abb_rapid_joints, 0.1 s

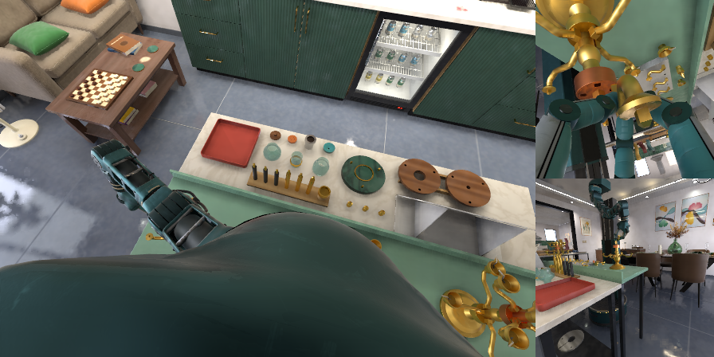R joints -67 43 50 19 -104 136, 240 381 1018, -3 -64 -77, 53 -66 53, 10, tips 0 -10 152, 7 4 153, -18 11 154. Torso joints 844. Base. Camera 91 18 1719, 44 13 -89, 28 -96 0
MoveAbsJ [-67.0,43.2,49.9,18.7,-104.3,136.1], vmax, fine, tool0;
g_MoveTo 9.6;
Set_thumb [0.0,-9.7,151.7];
Set_index [7.2,4.1,153.5];
Set_middle [-18.5,10.7,153.9];
Set_torso [844.2];
Set_base [0.0,0.0,0.0];

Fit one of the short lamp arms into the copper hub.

MoveAbsJ [-68.5,44.4,48.1,19.2,-104.3,137.6], vmax, fine, tool0;
g_MoveTo 0.0;
Set_thumb [0.0,-7.0,150.3];
Set_index [4.6,2.9,152.3];
Set_middle [-16.7,9.4,153.3];
